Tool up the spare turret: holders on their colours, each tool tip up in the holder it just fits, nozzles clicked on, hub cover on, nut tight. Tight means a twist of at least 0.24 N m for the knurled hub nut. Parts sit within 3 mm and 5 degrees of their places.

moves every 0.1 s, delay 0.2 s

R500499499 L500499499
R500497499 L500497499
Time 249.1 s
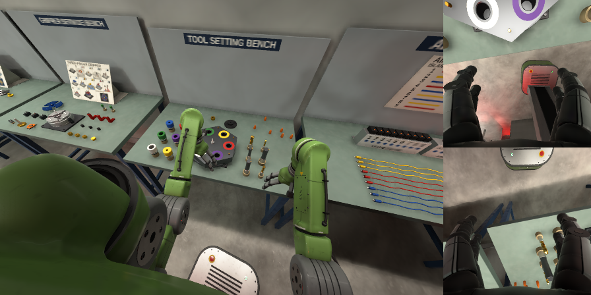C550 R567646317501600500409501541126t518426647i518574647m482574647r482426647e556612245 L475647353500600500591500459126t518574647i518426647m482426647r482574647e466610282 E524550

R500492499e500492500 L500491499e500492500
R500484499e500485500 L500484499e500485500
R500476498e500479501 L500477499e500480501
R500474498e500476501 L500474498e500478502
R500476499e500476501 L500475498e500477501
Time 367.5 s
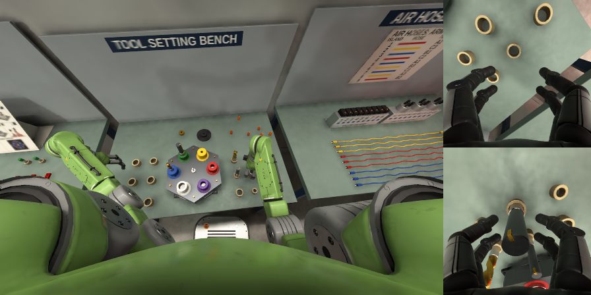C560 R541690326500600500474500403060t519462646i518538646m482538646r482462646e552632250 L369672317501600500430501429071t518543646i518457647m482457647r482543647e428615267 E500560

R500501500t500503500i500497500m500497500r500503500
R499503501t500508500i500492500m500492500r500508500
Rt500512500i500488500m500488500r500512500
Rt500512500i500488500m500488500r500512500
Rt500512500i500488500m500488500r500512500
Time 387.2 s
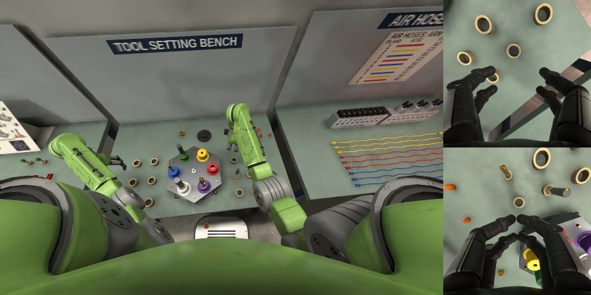C560 R513668350501600501474501403000t518492647i518507647m482507647r482493647e540618278 L369674317501600500430501429071t518543646i518457647m482457647r482543647e428619267 E500560

R453485497t500507497i500489495m500488495r500513495
R453486498t500512494i500482491m500481491r500519491
R453485498t500513494i500481490m500479489r500521489
R454486498
R456488498
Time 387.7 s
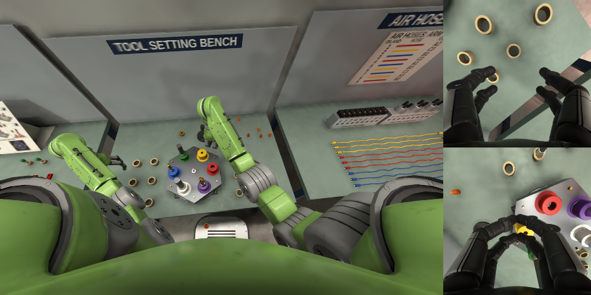C560 R487660350501600501474501403000t518494646i518505646m482505647r482495647e528612285 L369674317500600500430501429071t518543646i518457647m482457647r482543647e429619266 E500560

R466494499
R478499499
R490501498
hold
hold
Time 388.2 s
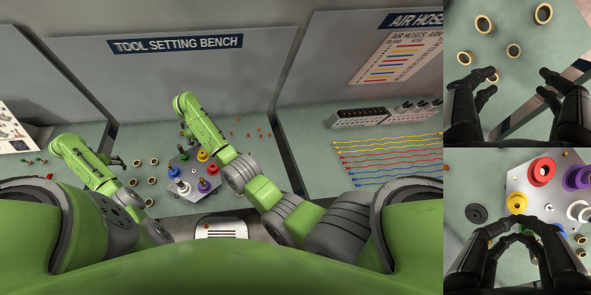C560 R471658349501600500474501403000t518494646i518505646m482505647r482495647e519608289 L369674317501600500430501429071t518543646i518457647m482457647r482543647e429619266 E500560

hold
hold
hold
R515502500t500509495i500485492m500484491r500516491
R531504500t500497498i500499497m500498496r500502496
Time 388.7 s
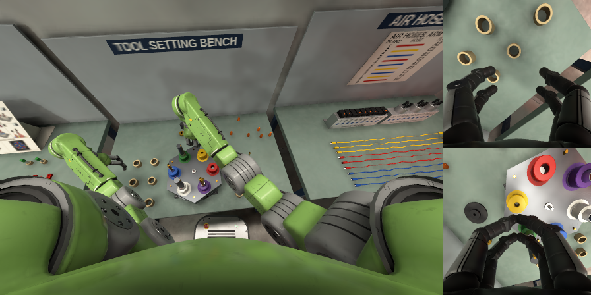C560 R470658349500600501474501403000t518494646i518505646m482505647r482495647e518608289 L369674317501600500430501429071t518543646i518457647m482457647r482543647e429619266 E500560

R544507499t500484500i500515500m500515499r500485499
R552510499t500483501i500521501m500520500r500480500
R553513499t500484501
R552513500m500511501
R551512502
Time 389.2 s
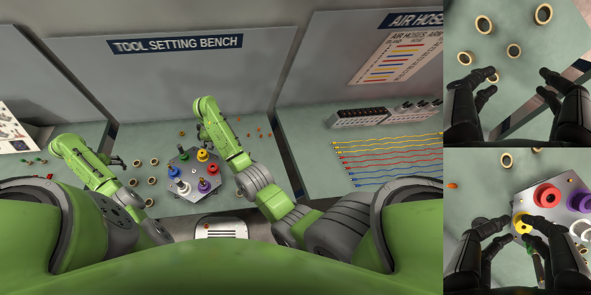C560 R493663350499600501474501403028t518477647i518522647m482521646r482478646e531615283 L369674317501600500430501429071t518543646i518457647m482457647r482543647e428619266 E500560

R552511502t500499500
R553511501r500499500
R553512500
R552514501
R548516501
